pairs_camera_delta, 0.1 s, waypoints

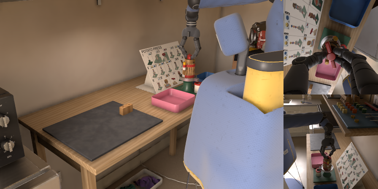R 299 -245 1689, 1 93 37, 88 17 -44, 19, tips 0 -22 176, 15 17 177, -15 21 178. Base. Camera 645, 0 -93 -37

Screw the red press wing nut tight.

position x=-2 y=-2 z=-1 rotation rx=-0.1 ry=+1.8 rz=+0.8 grip=-15 thumb thumb_x=+0 thumb_y=+5 thumb_z=-2 index index_x=+0 index_y=-8 index_z=-3 middle middle_x=+0 middle_y=-8 middle_z=-3 | base forward=+0 left=-1 turn_left=+0.0
